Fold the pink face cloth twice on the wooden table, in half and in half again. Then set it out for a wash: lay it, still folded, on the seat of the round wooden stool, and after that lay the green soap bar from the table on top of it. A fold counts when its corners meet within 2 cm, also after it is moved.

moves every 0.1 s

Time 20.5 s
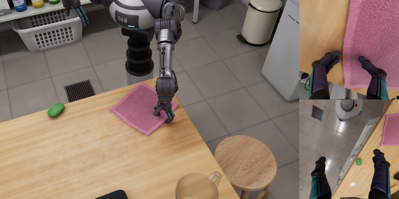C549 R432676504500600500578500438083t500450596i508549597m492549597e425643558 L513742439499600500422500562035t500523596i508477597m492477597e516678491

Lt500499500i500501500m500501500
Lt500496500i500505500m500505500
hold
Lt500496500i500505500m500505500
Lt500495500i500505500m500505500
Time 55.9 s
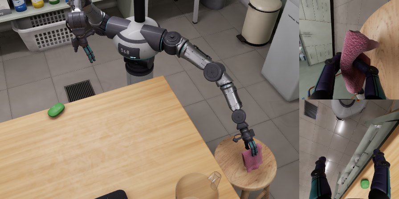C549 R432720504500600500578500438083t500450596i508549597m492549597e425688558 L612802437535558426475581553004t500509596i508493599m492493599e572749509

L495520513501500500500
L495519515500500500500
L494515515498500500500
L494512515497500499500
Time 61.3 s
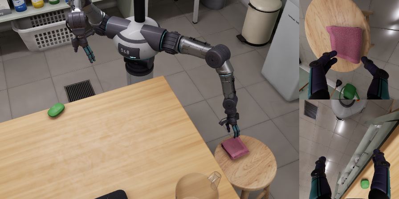C549 R432720504500600500578500438083t500450596i508549597m492549597e425688558 L597813471518591462462542582046t500529596i508472597m492472597e573726512

L496486507488500494500t500502500i500498500m500497500e513490524
L497487506489500495500t500503500i500497500m500497500e504490512
L497490502492500497500e499491504
L499495500
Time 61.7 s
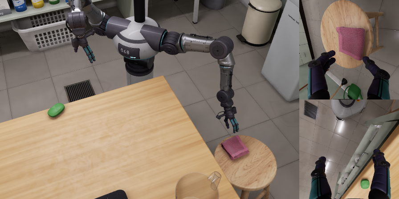C549 R432720504500600500578500438083t500450596i508549597m492549597e425688558 L596808473524582449465557575051t500532596i508469597m492469597e576722519

hold
hold
hold
R500497501 L500497500
R500491501e500491500 L500492500e500492500
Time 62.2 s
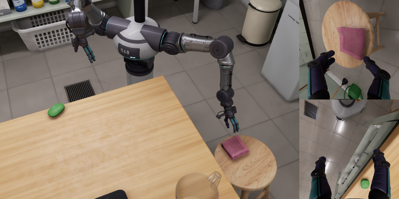C549 R432720504500600500578500438083t500450596i508549597m492549597e425688559 L596807473524582448465557574052t500532596i508469597m492469597e576722519

R500485500e500483500 L499485500e500485499
R500479500e500479500 L499479500e500479500
R500475500e501479499 L500475501e499475501
R500475500e501479499 L500475501e499475501
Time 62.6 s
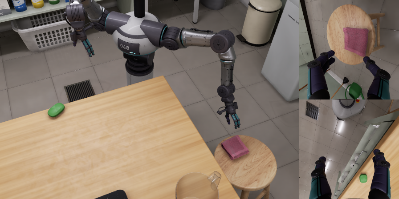C549 R432711504500600500578500438083t500450596i508549597m492549597e425680558 L596798473524582448465557574052t500532596i508469597m492469597e576713519

R500477500e501479499 L500476500e499477500
R500478500e500480500 L500478499e500479500
R500479500e500480500 L500479500e500480500
R500480500e500480500 L500480500e500480500
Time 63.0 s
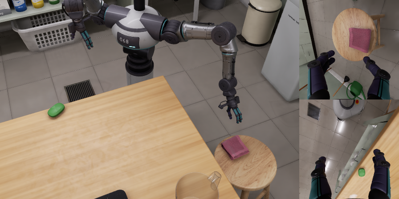C549 R432701504500600500578500438083t500450596i508549597m492549597e425670558 L596788473524582448465557574052t500532596i508469597m492469597e576703519

R500480500e500480500 L500480500e500480500
R499481500e499480500 L500481500e501481500
R499481500e499479501 L500480500e501481500
R500479501e500479501 L500479500e500479500
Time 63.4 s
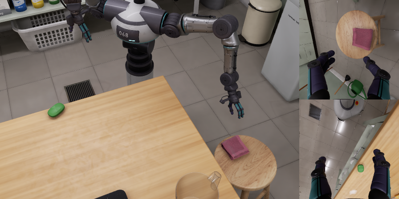C549 R432693504500600500578500438083t500450596i508549597m492549597e425661558 L596779473524582448465557574052t500532596i508469597m492469597e576694519

R500479501e500480500 L500479500e500480500
R500482500e499480500 L500482500e500482500
R500488500e498481501 L500488500e502487499
R500495500 L500495500e501494499
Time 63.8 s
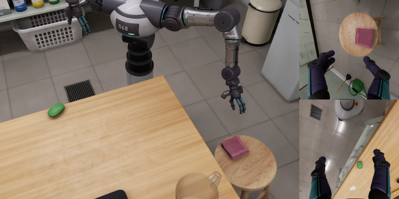C549 R432685504500600500578500438083t500450596i508549597m492549597e424653559 L596772473524582448465557574052t500532596i508469597m492469597e576687519

hold
hold
hold
hold
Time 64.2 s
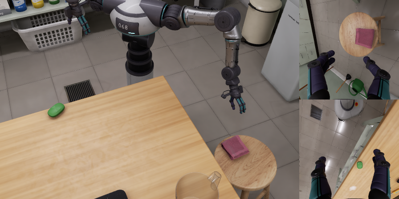C549 R432685504500600500578500438083t500450596i508549597m492549597e424652559 L596772473524582448465557574052t500532596i508469597m492469597e576687519

R498505493498509501500t500501500i500499500m500499500
R495511486496519502500t500505502i500496501m500496501
R494514482494527502500t500522505i500483504m500483504
R494516481493532502500t500502500i500498500m500498500
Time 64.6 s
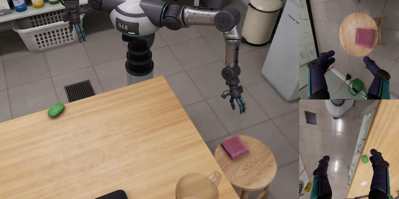C549 R430690498496600493555497417068t500461600i508541599m492541599e426653556 L596772473524582448465557574052t500532596i508469597m492469597e576687519

R493516482492534502500t500499498i500499499m500499499
R494514484490534501500t500494496i500503497m500503497
R494513485490534500500t500499498i500500498m500500498
R495512486490534499500t500503499i500497499m500497499
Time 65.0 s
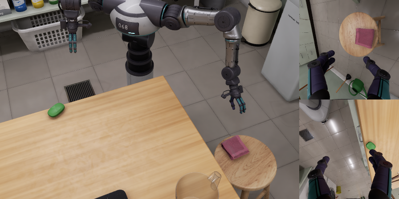C549 R427696491489598484507484401073t500457596i508542597m492542597e431653554 L596772473524582448465557574052t500532596i508469597m492469597e576687519

R495512486489534498500t500512501i500492501m500492501
R495512486488534498500t500501500i500499500m500499500
R495512487488534497500t500506501i500494501m500494501
R495511487487533496500t500496499i500502499m500502499
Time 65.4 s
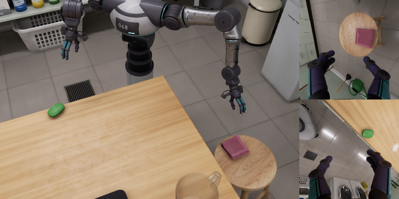C549 R425702484482595474457468415062t500463597i508537597m492537597e436654551 L596772473524582448465557574052t500532596i508469597m492469597e576687519

R495511487486533495500
R496512487486532494500
R496512487485532493500i500502500m500502500
R495512487485532492500e508505492
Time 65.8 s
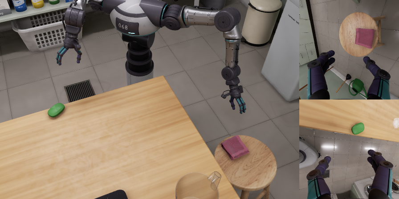C549 R422707478475590464421459454068t500460596i508539597m492539597e442656548 L596772473524582448465557574052t500532596i508469597m492469597e576687519

R495512487484531492500e502506492
R494512486483530491500e500507492
R495512486483530490500e500508491
R495513485483530489500e500509489
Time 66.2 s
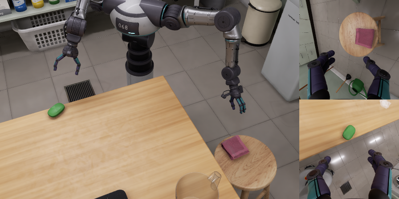C549 R420712472468584455406467504069t500460596i508540597m492540597e443659544 L596772473524582448465557574052t500532596i508469597m492469597e576687519

R494514483482529488500e501511488
R493516482481528488500e501514486
R493519479481527488500e500518483
R491521476483524488500e500524480
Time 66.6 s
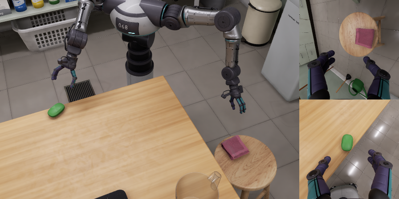C549 R417720463463576447413491548069t500460596i508540597m492540597e443665537 L596772473524582448465557574052t500532596i508469597m492469597e576687519

R491521477489515491500e497526480
R493517480495507496500e494524484
R496509488
hold
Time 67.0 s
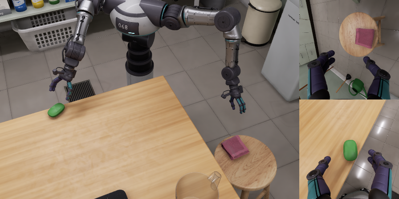C549 R414726456461574445418500558069t500460596i508540597m492540597e441675531 L596772473524582448465557574052t500532596i508469597m492469597e576687519

R500500500
hold
R499501500
R496508496
R493515492
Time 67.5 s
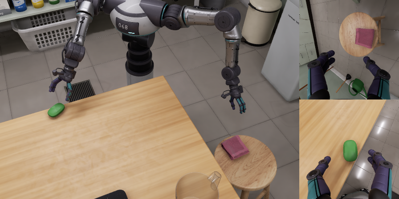C549 R413728455461574445418500557069t500460596i508540597m492540597e440676530 L596772473524582448465557574052t500532596i508469597m492469597e576687519

R492520489
R492521488
R494518491499501500500
R496515495
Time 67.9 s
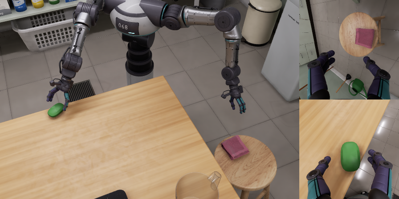C549 R410736451461574445419500558069t500460596i508540597m492540597e437686526 L596772473524582448465557574052t500532596i508469597m492469597e576687519

R498513497500500500500
R498512498
R498507499
R499502499
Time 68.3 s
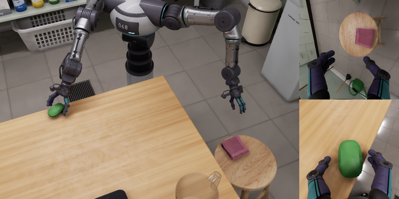C549 R409741450461574445419500558069t500460596i508540597m492540597e436691525 L596772473524582448465557574052t500532596i508469597m492469597e576687519

R500500500
Rt500503500i500498500m500498500
Rt500506500i500495500m500495500
hold
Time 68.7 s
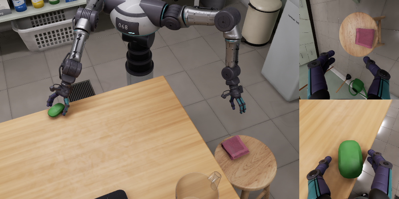C549 R409741449461574445419500558064t500462596i508538597m492538597e436691524 L596772473524582448465557574052t500532596i508469597m492469597e576687519

Rt500503500i500495500m500495500
Ri500495500m500495500
Rt500501500i500495500m500495500
Rt500502500i500495500m500495500
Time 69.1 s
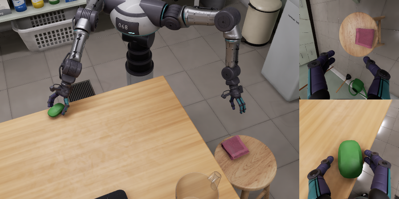C549 R409741449461574445419500558055t500465596i508532597m492532597e436691524 L596772473524582448465557574052t500532596i508469597m492469597e576687519

Rt500503500i500495500m500495500
Rt500504500i500495500m500495500
Rt500504500i500495500m500495500
Rt500504500i500495500m500495500
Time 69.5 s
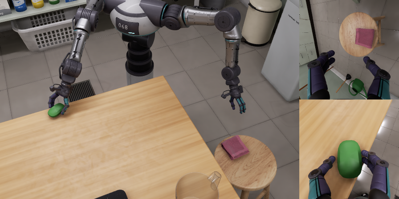C549 R409741449461574445419500558046t500469596i508527597m492527597e436691524 L596772473524582448465557574052t500532596i508469597m492469597e576687519

Rt500503500i500495500m500495500
Rt500504500i500495500m500495500
Rt500499500i500495500m500499500
Rt500501500i500499500m500499500
Rt500510499i500494499m500493499
Rt500520496i500489497m500487497
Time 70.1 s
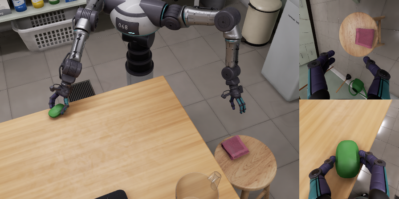C549 R409741449461574445419500558041t500471596i508522597m492523597e436691524 L596772473524582448465557574052t500532596i508469597m492469597e576687519

Rt500524494i500484496m500483496
Rt500522494m500483495
Rt500522493i500483495m500480494
Rt500522494
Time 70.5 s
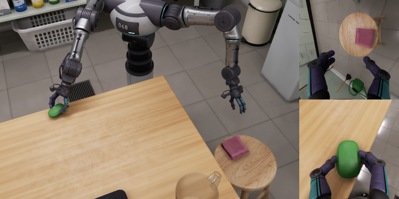C549 R409741449461574445419500558037t500473596i508521596m492523597e436691524 L596772473524582448465557574052t500532596i508469597m492469597e576687519

hold
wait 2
R500500500e492500501
Re488500502
Re488500502
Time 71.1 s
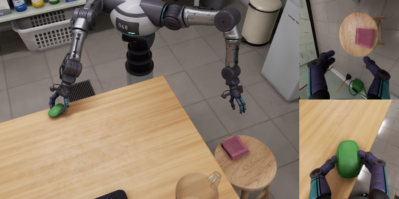C549 R409741449461574445418500558037t500473596i508521596m492523597e434691525 L596772473524582448465557574052t500532596i508469597m492469597e576687519

Re488501501
Re488502502
Re488503502
Re488504502
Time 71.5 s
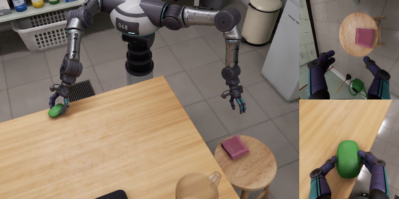C549 R409741449461574445419500558037t500473596i508521596m492523597e429692526 L596772473524582448465557574052t500532596i508469597m492469597e576687519

Re488506502
Re488507502
Re488508503
R503500501e491506502
